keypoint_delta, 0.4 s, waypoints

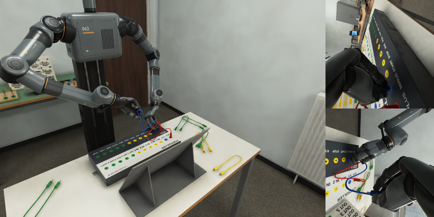R -124 520 902, 70 66 -27, 36 0 93, 4, tips 17 38 124, 25 59 124, 6 58 125, -14 43 56. L -41 680 1033, 35 82 -45, 70 9 71, 2, tips 14 -33 124, 24 -50 125, 6 -55 125, -14 -43 57. Base. Camera 763, 1 46 89, 100 -2 0

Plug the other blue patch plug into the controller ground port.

R501500499501501505498500497t501510497i500496499m500495498r500500501 L500508499498499497504500504t505471488i499514494m500512494r500500499 B500500500
